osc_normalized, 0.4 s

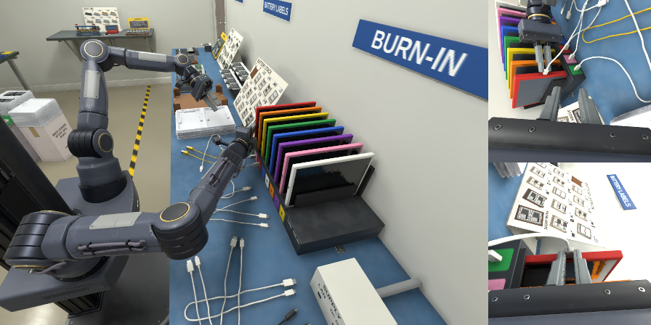R 658 151 145, 58 81 1, 0 -1 100, 11. L 536 293 187, 50 -65 -58, -36 45 -82, 26. Base. Camera 432 -585 607, 20 74 -64, 97 -24 1

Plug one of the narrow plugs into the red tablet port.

[0.003, 0.000, -0.001, -0.001, 0.003, -0.005, 0.56, 0.000, 0.000, 0.000, 0.000, 0.000, 0.000, 0.52, 0.000, 0.000, 0.000]
